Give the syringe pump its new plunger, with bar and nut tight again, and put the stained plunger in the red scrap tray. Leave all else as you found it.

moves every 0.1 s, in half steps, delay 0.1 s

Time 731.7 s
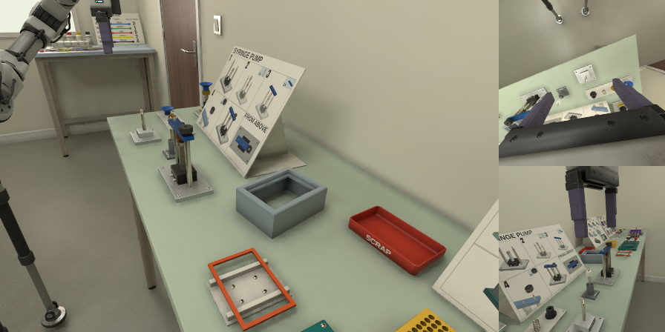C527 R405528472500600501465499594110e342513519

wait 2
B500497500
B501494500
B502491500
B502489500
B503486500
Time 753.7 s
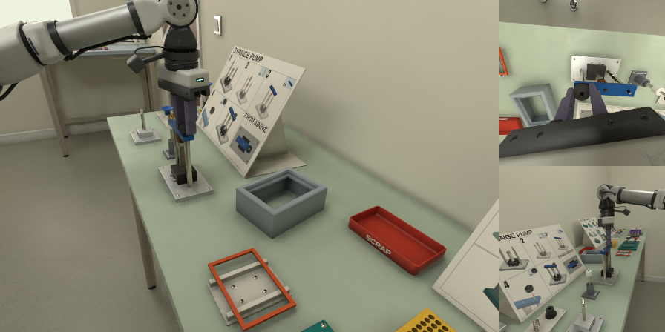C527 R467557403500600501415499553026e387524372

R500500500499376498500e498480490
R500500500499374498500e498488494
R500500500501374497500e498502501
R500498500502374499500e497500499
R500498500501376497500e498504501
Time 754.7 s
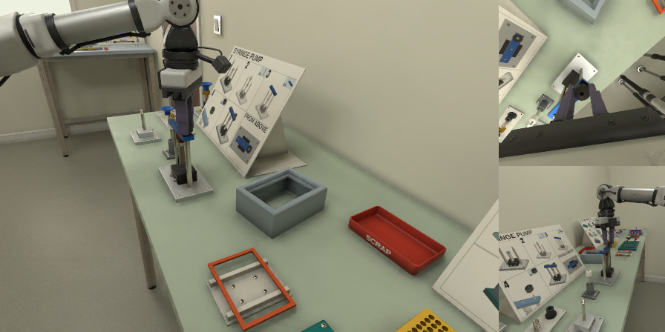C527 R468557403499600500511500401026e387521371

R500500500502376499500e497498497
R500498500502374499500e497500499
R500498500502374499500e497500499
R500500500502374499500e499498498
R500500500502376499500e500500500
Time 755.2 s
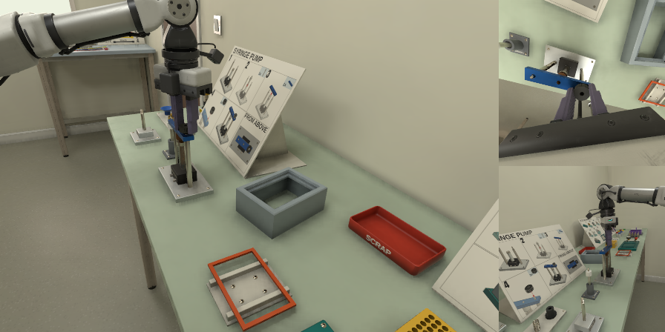C527 R467557403500600501594500467026e387521370

R500500500502376499500e500498500
R500500500500374500500e500498500
R500498500500374500500e502498499
R500498500500374500500e500500500
R500498500500376500500e499498498
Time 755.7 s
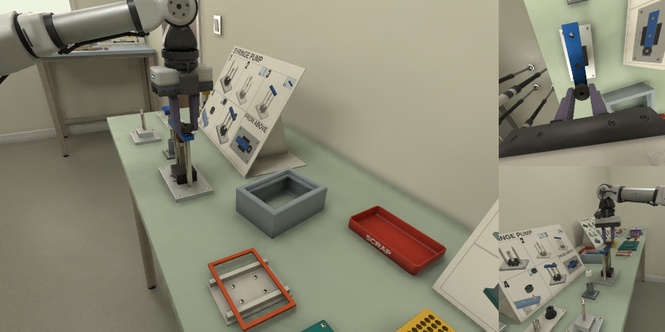C527 R467557403500600501571499571026e387521370

R500498500500384500510e501502502
R500500500500424500508
hold
R500500500500494500500
R500500500500508500500
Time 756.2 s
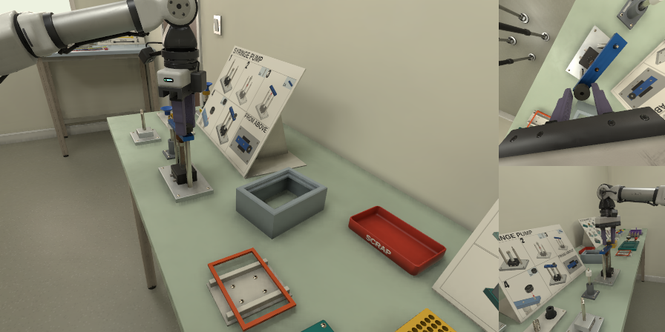C527 R467557403500600501522499597034e387521370

R500500500500550500500e502522510
R500500500500596500500
R502500499500620500500e506526513
R500500500501624502500e502508504
R500500500500626500500e500498500
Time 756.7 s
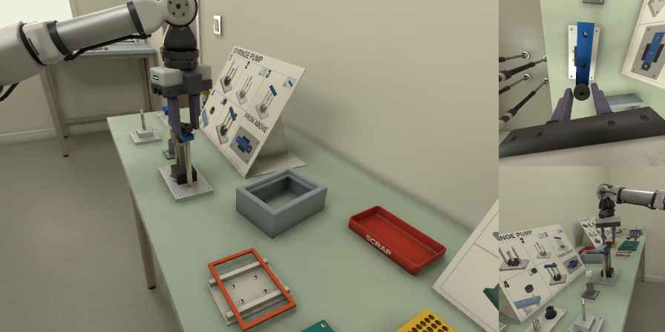C527 R467557403500600501585499553034e388526372

R500500500500626500500e499496498
R500500500500624500500
R500500500500624500500e500500500
R500500500500626500500e500498500
R500500500501626502500e500490496
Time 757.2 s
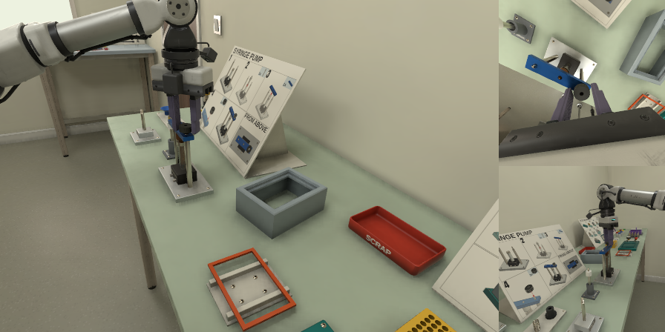C527 R467557403500600501585501447034e387526372

R502500499500626500500
R500500500500624500500e499498498
R500500500500624500500e500500500
R498500501501624502500e498490496
R500500500500626500500e501502502
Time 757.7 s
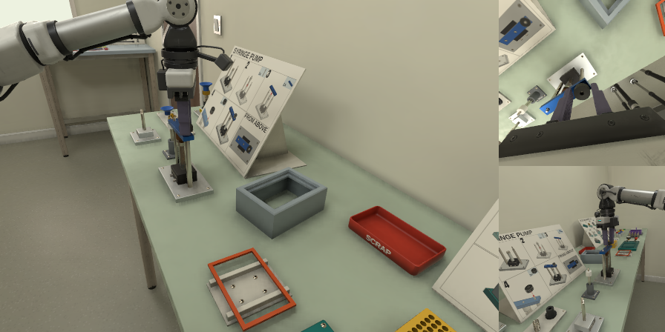C527 R467557403500600501489501401034e388526372

R500500500498626501500e500498500
R500500500498626501500e503502501
R500500500501624502500e502496499
R500500500500624500500e500500500
R500500500500624500500e501504502
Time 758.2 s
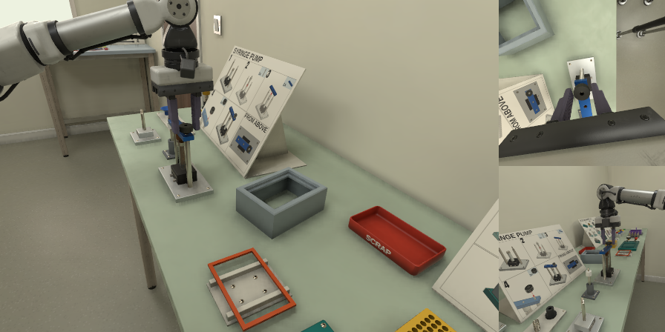C527 R467557403500600501406500467034e388525372

R500500500500626500500e500500500
R502500499500626500500
R500500500501624502500e499496498
R500502500501616502466
R498498501501576502500e500500500
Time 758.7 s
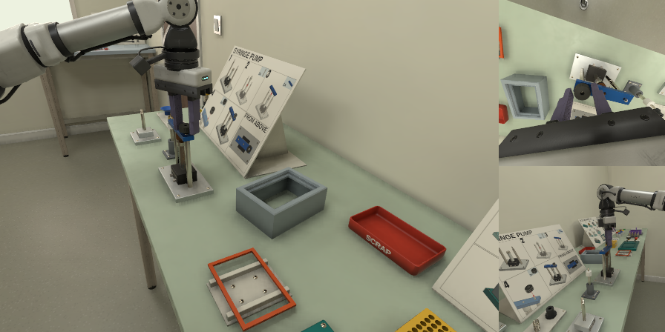C527 R467557403500600502428499569034e388526373

R500500500
R500500500500504500500
hold
R500500500
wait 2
R500500500500450500500
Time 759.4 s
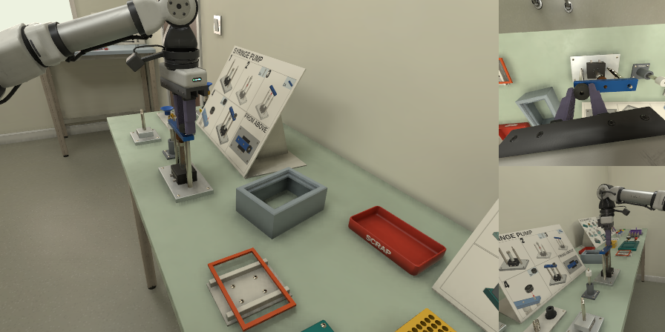C527 R467557403500600501438499578026e388527373

R500500500500400500500
R500500500499378498500
R500500500499376498500e495478489
R500500500501374497500e497486493
R500500500502374499500e497500499
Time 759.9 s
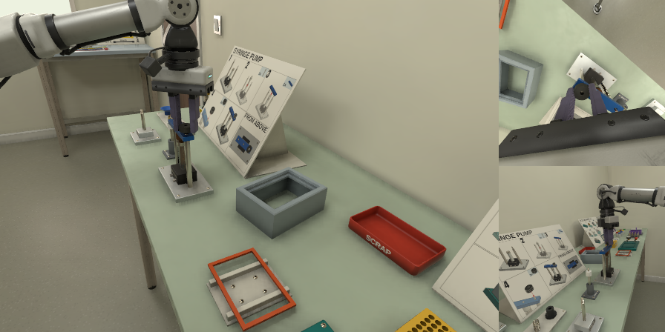C527 R467557403499600501400499500026e387521370

R500500500501376497500e497498497
R500500500501376497500e498504501
R500500500502374499500e499498498
R500500500502374499500e498502501
R500500500502374499500e498502501
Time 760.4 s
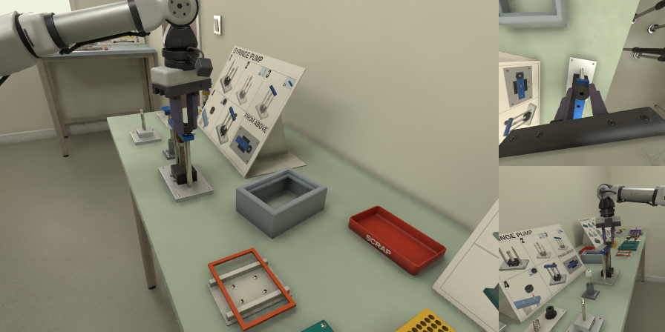C527 R467557403499600501457500410026e387521370

R500500500502376499500e498504501
R500500500502376499500e497500499
R500500500502374499500e497500499
R500500500502374499500e499498498
R500500500502374499500e500500500
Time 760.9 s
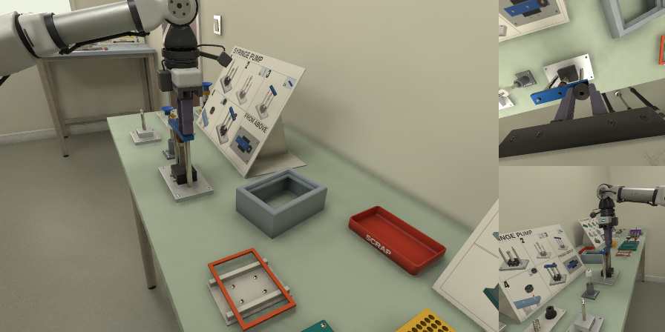C527 R467557403500600500562500422026e387521370

R500500500502374499500e499498498
R500500500502376499500e500500500
R500500500500376500500e500498500
R500500500500374500500e501500502
R500500500500374500500e500498500
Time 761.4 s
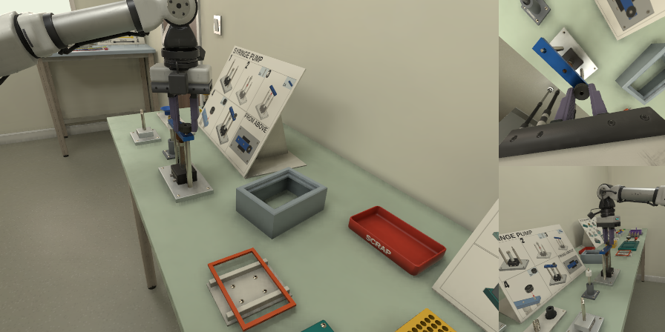C527 R467557403500600501598500522026e387521370

R500500500500376500500e500502500
R500500500500376500500e499498498
R500500500500382500510e499498498
R500500500500424500508
R500500500500470500500
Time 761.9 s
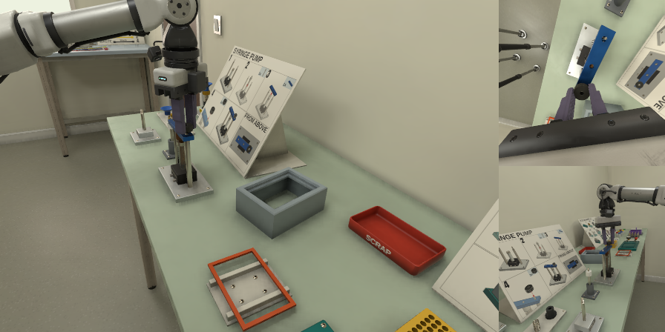C527 R468556403500600501528499596026e387520370

hold
hold
hold
R500500500500508500500
R500500500500550500500
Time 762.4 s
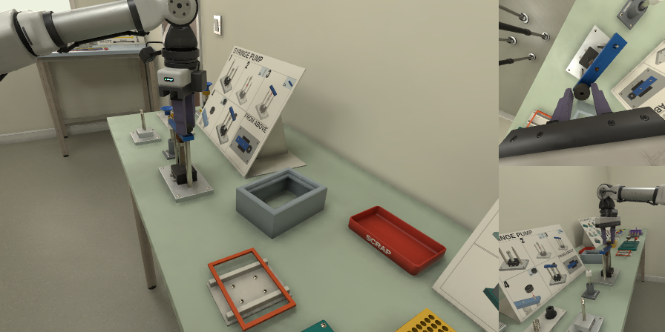C527 R467556403500600501524499597034e387520370

R500500500500596500500
R500500500500620500500
R500500500500624500500e503516507
R500500500500624500500
R500500500500626500500e499494498
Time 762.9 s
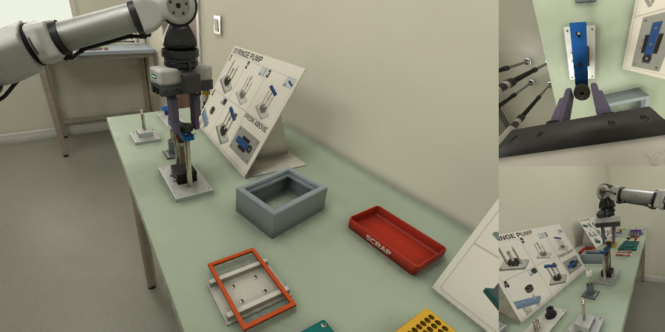C527 R467556403500600501594500533034e388526373

R500500500500626500500
R500500500501624502500e499496498
R502502499500624500500e502498499
R500500500500626500500e498492496
R500498500500626500500e500500500
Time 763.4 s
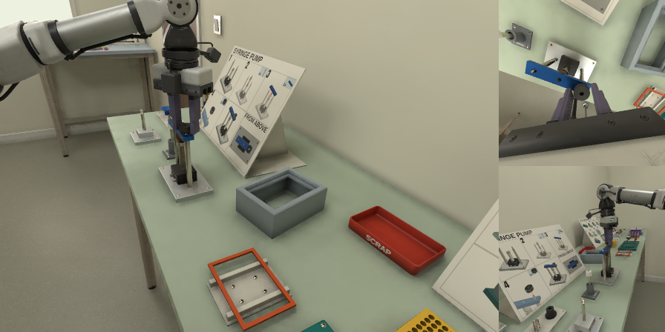C527 R468557403500600501578501438034e388525372

R500500500500624500500e501506502
R500500500500624500500e500502500
R500500500500626500500e500500500
R500500500500626500500e499494498
R500500500501626502500
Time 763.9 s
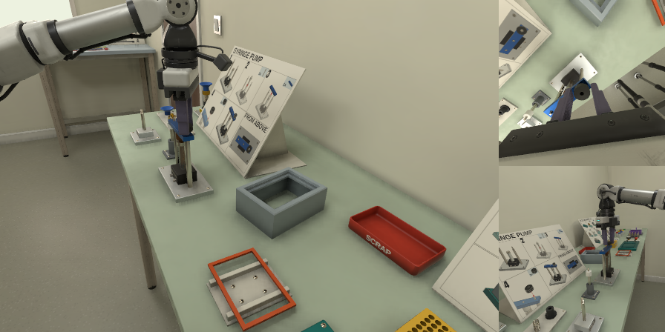C527 R467556403500600501477501403034e388525372

R500500500501624502500e500498500
R500500500498624501500e503500501
R498500501498624501500e498490494
R500500500500626500500
R500500500500626500500e500498500
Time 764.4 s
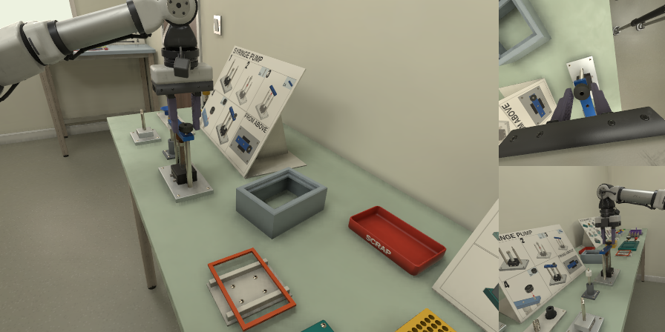C527 R467556403500600501403500478034e388526372

R502500499500616500466e500498500
R500500500501574502500
R500500500500530500500
R500500500500506500500
hold
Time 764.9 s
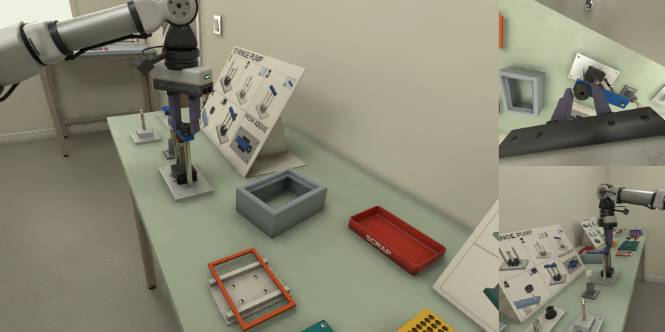C527 R468556403500600501410500544030e388526373

R500500500
hold
hold
R500500500500450500500
R500500500500400500500
R500500500500376500500
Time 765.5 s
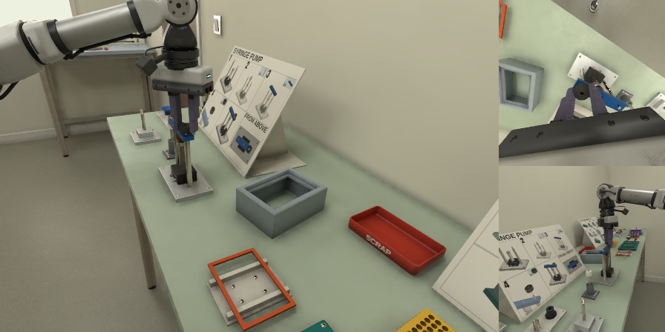C527 R467556403500600501401500511026e387523372

R500500500500376500500e498482490
R500500500500374500500e498494496
R500500500500374500500e500502500
R500500500502374499500e497500499
R500500500502376499500e500502500
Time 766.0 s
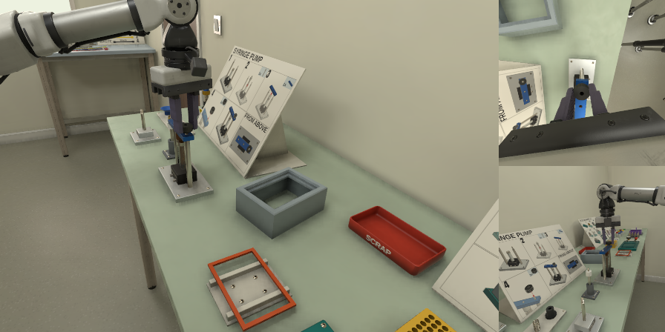C527 R467556403500600501447501415026e387521370

R500500500500376500500e499498498
R500500500502376499500e500500500
R500500500502374499500e497498499
R500500500502374499500e498500501
R500500500502374499500e499498498
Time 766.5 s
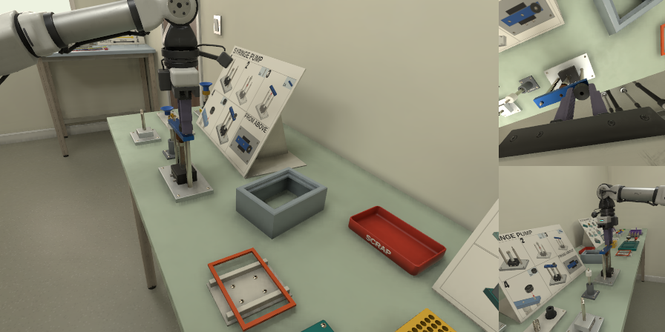C527 R467556403500600501553501415026e387521370

R500500500502376499500e500502500
R500500500502376499500e499498498
R500500500502374499500e500498500
R500500500500374500500e500498500
R500500500500374500500e501502502
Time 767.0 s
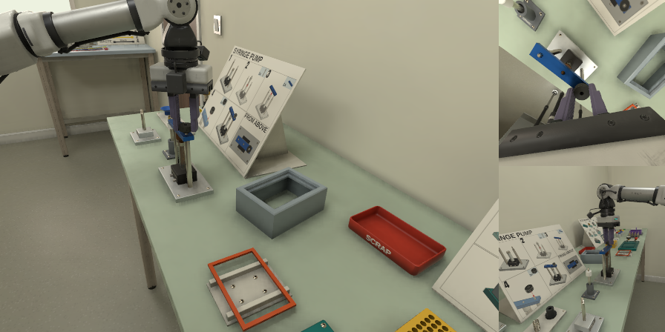C527 R467556403500600501598500522026e387521370

R500500500502374499500e500502500
R500500500502376499500e500502500
R500500500500376500500e500500500
R500498500499384498500e501500502
R500494500500424500500
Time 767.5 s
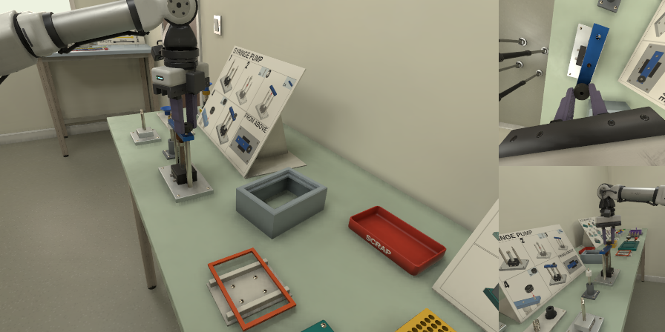C527 R467556403500600501528499596026e387521370

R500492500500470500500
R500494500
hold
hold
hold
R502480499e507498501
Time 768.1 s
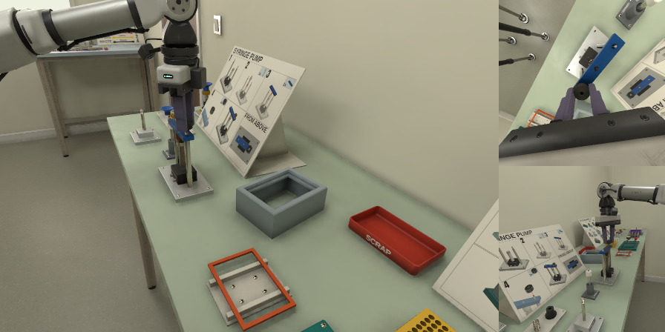C527 R467555403500600501523499597026e387520370

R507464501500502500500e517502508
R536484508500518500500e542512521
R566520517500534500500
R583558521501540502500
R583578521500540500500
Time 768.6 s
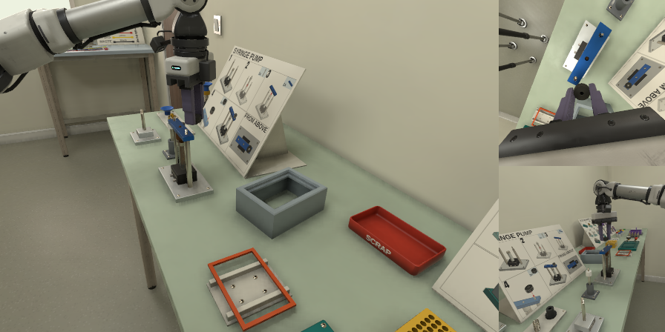C527 R477554406500600501538499593027e399524375

R571596518500536500500
R556606515502528499500
R539610509502520499500
R525608507502514499500
R512590503
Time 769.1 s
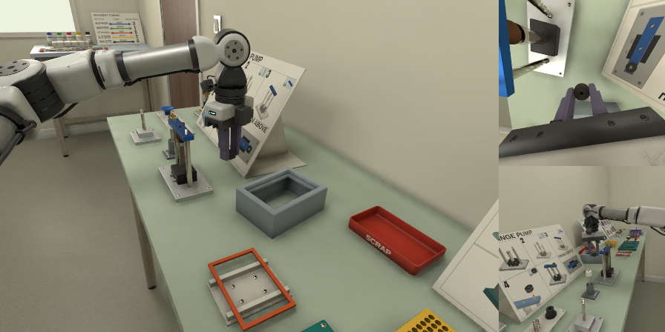C527 R491579410499600501560500580026e408537381

R504566500499502498500
R502540499
R499526498
R500514500
R498508501500500500514
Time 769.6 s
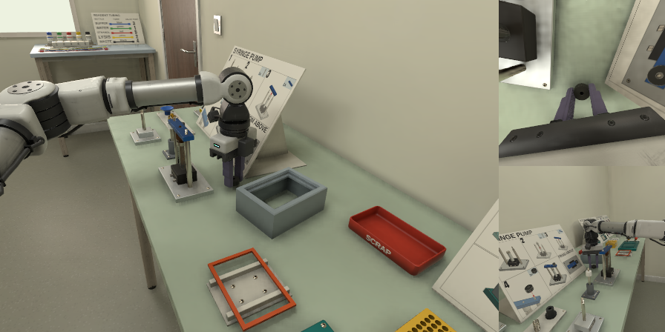C527 R493593410500600501562499579026e407542382

hold
hold
hold
hold
hold
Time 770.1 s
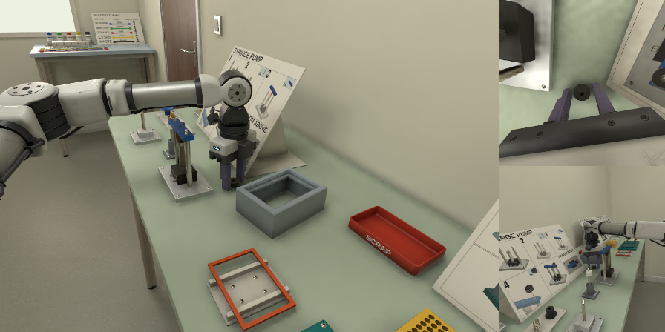C527 R492594410500600501562499579040e407542382

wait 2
R500478500e504494500
R500454500e504486498
R494422501500502500500
R486400502500506500500
R468386503500512500500
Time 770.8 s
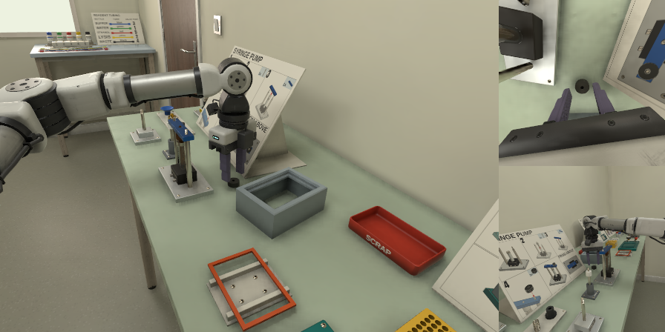C527 R491579410500600501563499578040e407536381

R450390506500520500500
R428402509500526500500
R413414511500532500500
R403426511500538500500e435462469
R403444511500538500500e436464467
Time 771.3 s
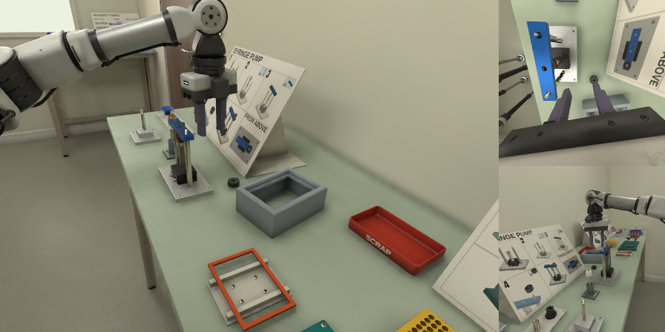C527 R475556412501600501578499562040e395525375

R428490509499526503500
R463536505498514501500
R488550503
R496538502500502500500
R499520498
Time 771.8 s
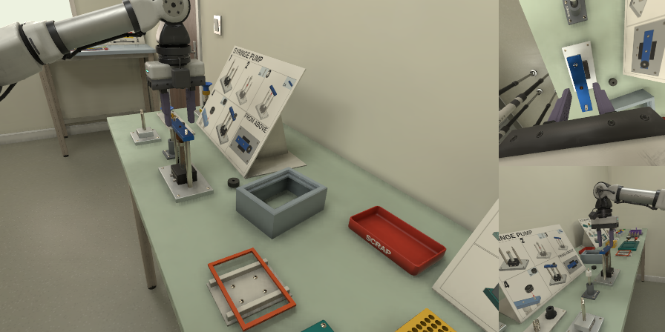C527 R462558413500600501588499548040e386527372

R500512500500500500460
hold
hold
hold
hold
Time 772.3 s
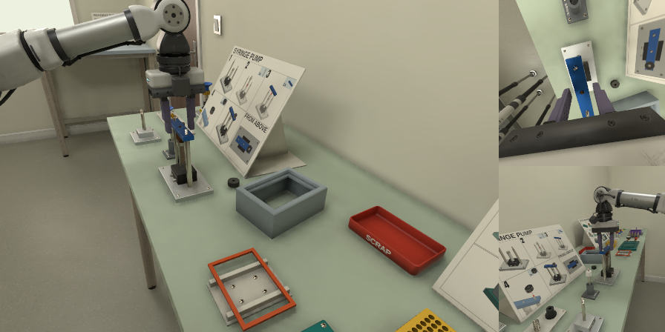C527 R462560413500600501588499548035e386528373

hold
hold
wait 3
R500480500
R501456497
R507426491
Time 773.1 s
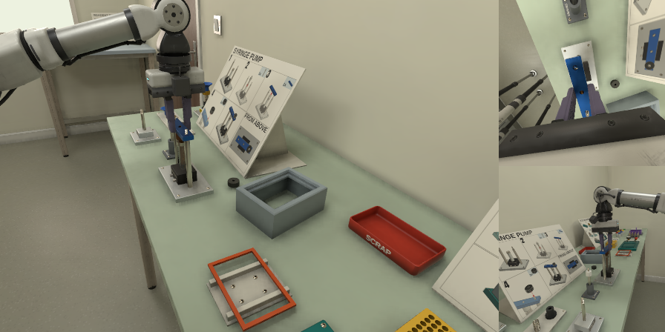C527 R462558413500600501588499548023e387526372

R514412477
R529432446e523472497
R544468416e516490502
R553502401e512496503
R556518398e514494503
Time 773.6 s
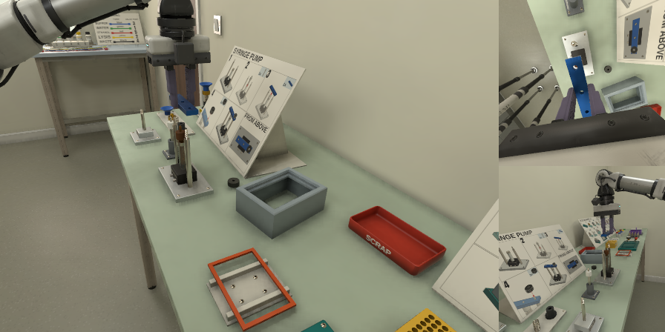C527 R469543400500600501588499548023e391520371

R554536398e518500506
R551552406
R543576423
R533596440
R519610464
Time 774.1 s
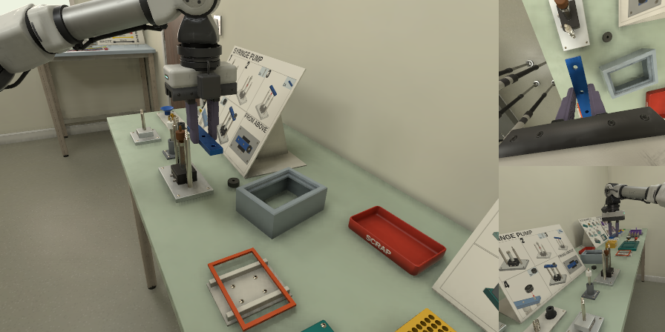C527 R482557377500600501588500548023e395522374

R510616483500500500500
R504616494
R501610497e494554516
R500588500e495548513
R500562500
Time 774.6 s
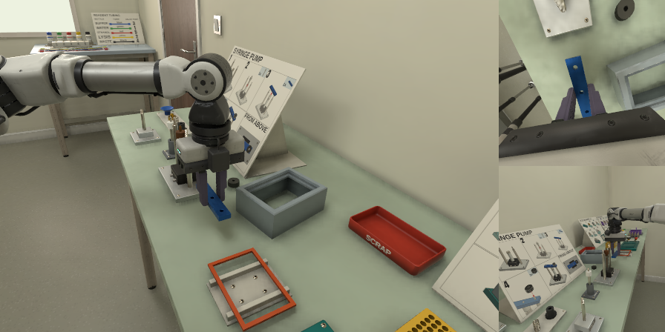C527 R484586374500600501588500548023e394535378

R500538500
R500526500
R498514501
R498508501500500500517
hold
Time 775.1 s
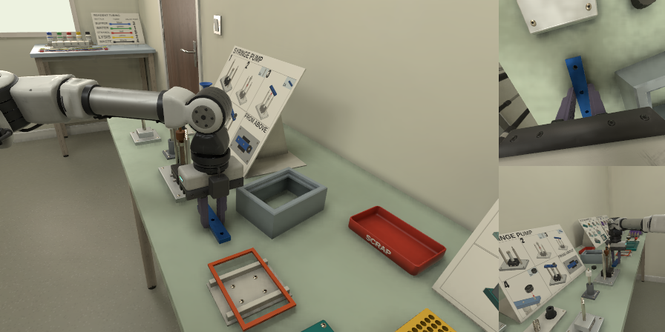C527 R484594374500600501588499548023e394537378

hold
hold
hold
hold
hold
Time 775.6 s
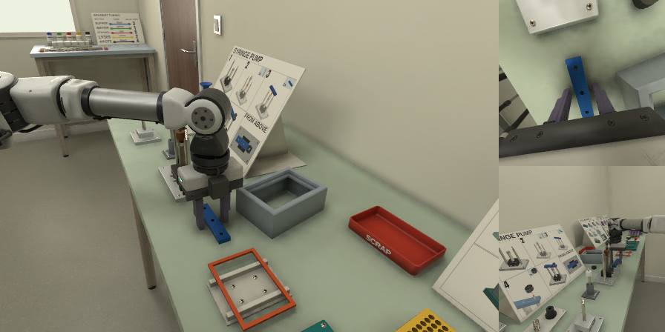C527 R484595374500600501588499548040e394538378

hold
R500480500
R498456501
R495428509505500502500
R489408520511502504497
R479398537520504511500
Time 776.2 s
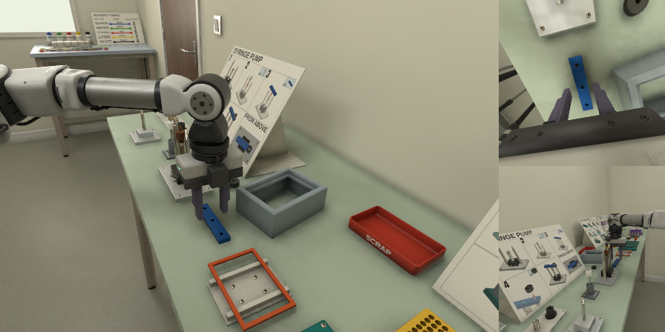C527 R483584375499600504588499548040e394530376

R469400555529506516500
R460410569536508519500e498456481
R454420581542510521500e496484491
R454428585544510521500e495500498
R454430585545510520500e489500496
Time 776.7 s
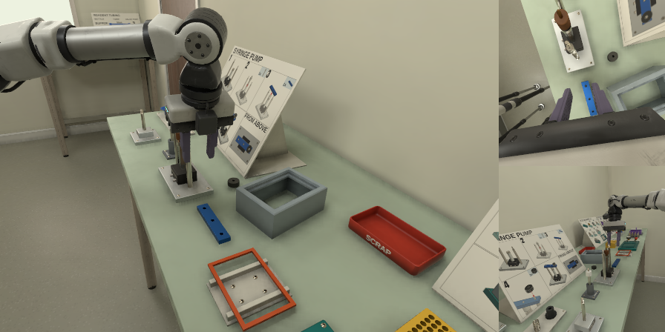C527 R473560391486593533591500541037e393520372

R454436581545508520500e485502496
R458446575542508517500e480494489
R473478553532506513500e481496491
R484508529518504507500
R494516511
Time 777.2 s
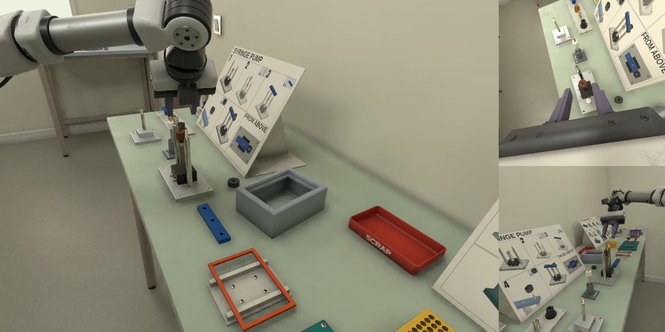C527 R464548408477575562594500535037e389520370

hold
hold
hold
R500518504
R497536512
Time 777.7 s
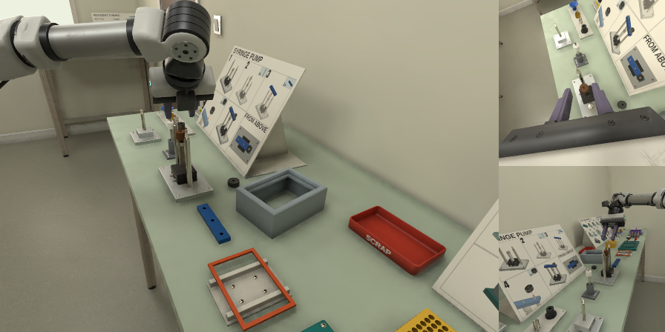C527 R463551410477574563594500535037e388521371

R494550516
R494552516
R496546515
R497536512
R499522507
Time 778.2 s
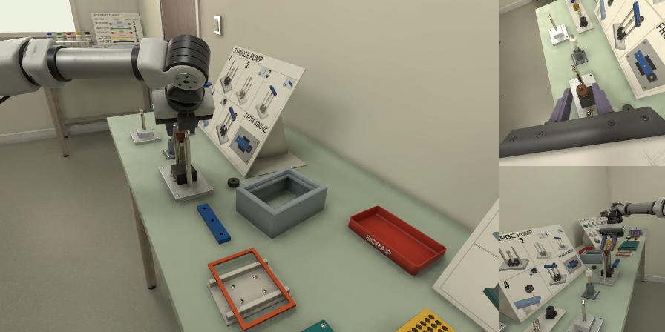C527 R462563414477574563594500535037e386526372

R499512503
hold
hold
R500500500500500500463
hold
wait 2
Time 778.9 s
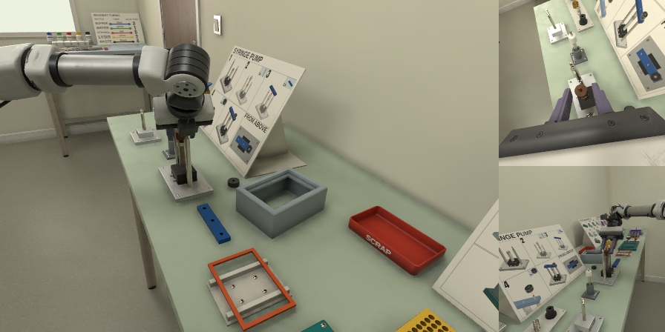C527 R462564414477574563594500535030e386527372

hold
hold
hold
hold
R500480500
R500456500
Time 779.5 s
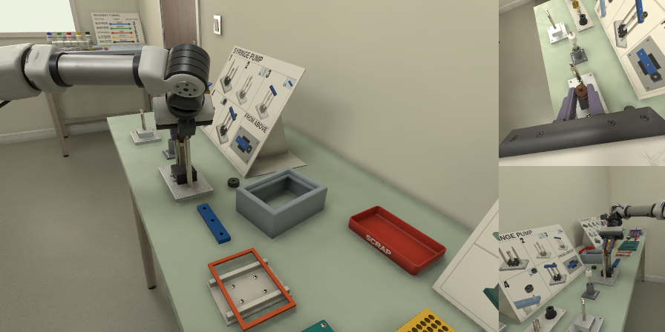C527 R462562414477574563594500535020e386527372

R500424500
R500400500e508462488
R500384500e515472496
R510392498497502499500e529488507
R549452488481508495500e548498516
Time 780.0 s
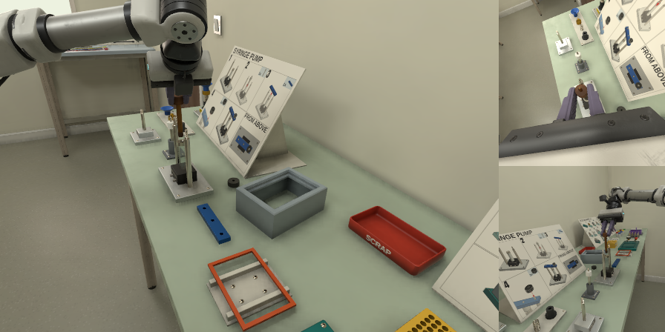C527 R462538414478575563594499534020e390520371

R590516477463516490500e563500521
R612552472455520487500e572502521
R614558466453518487500e576518526
R611558459451514488500e579514521
R611558455452512490500e581514516
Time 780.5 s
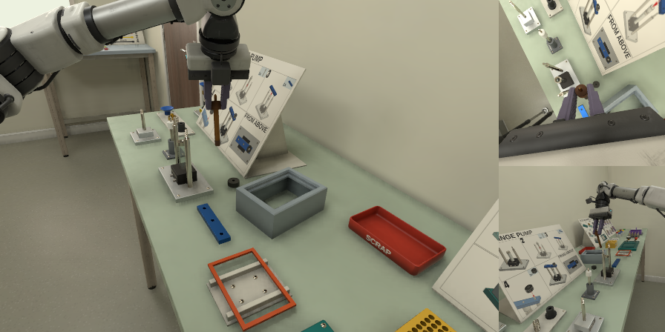C527 R489548406493595532598501521020e409522377

R607552450455508491500
R605550446457504490500
R606548444457500490500e587524506
R606546444457494492500e587524500
R606542444459490491500
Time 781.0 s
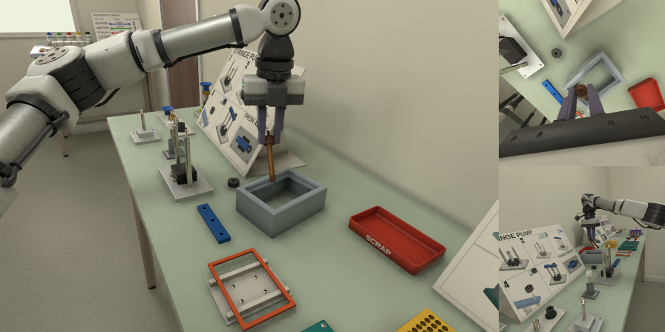C527 R519561391502599489598500519020e432528379

R607544445461486491500
R608544447461482491500
R608542447460478489500
R609542449461476486500
R608544454462474483500
